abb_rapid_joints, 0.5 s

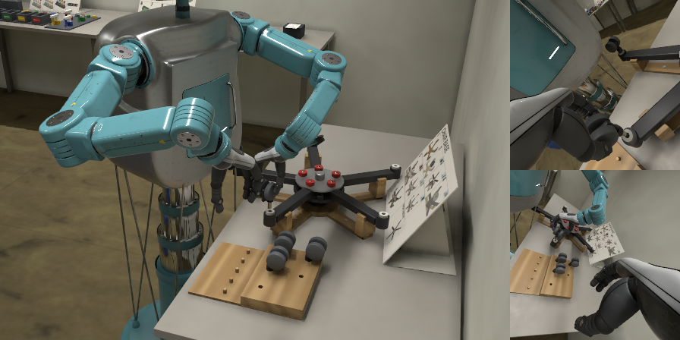R joints 71 65 -51 86 110 -86 -54, 467 -348 365, 0 0 -100, 26 97 0, 57, tips 15 11 124, 23 83 125, 7 83 125. L joints 81 11 -100 87 114 -84 -110, 313 12 186, 1 -7 -100, 100 -3 1, 42, tips 15 -19 124, 24 -75 125, 6 -75 125. Torso joints 388. Base. Camera 1053 -1147 941, -50 74 -46, 82 57 2
T_ROB_R: MoveAbsJ [71.5,64.5,-51.3,86.4,109.6,-86.3,-54.3], vmax, fine, tool0;
T_ROB_R: g_MoveTo 57.2;
T_ROB_R: Set_thumb [15.2,10.5,124.5];
T_ROB_R: Set_index [23.5,82.9,125.3];
T_ROB_R: Set_middle [6.9,82.7,125.2];
T_ROB_L: MoveAbsJ [80.7,10.5,-99.8,87.4,113.6,-84.1,-110.0], vmax, fine, tool0;
T_ROB_L: g_MoveTo 41.5;
T_ROB_L: Set_thumb [15.1,-18.6,124.2];
T_ROB_L: Set_index [23.8,-75.1,125.4];
T_ROB_L: Set_middle [6.1,-75.2,125.2];
Set_torso [388.1];
Set_base [0.0,0.0,0.0];

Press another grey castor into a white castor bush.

T_ROB_R: Set_thumb [15.3,10.6,124.5];
T_ROB_R: Set_index [23.4,82.8,125.4];
T_ROB_R: Set_middle [6.8,82.7,125.2];
T_ROB_L: MoveAbsJ [80.0,10.3,-100.4,86.7,112.6,-83.6,-110.4], vmax, fine, tool0;
T_ROB_L: g_MoveTo 26.6;
T_ROB_L: Set_thumb [16.4,-39.3,119.9];
T_ROB_L: Set_index [22.8,-64.6,124.1];
T_ROB_L: Set_middle [5.7,-64.7,122.3];
Set_base [-0.1,0.0,0.0];
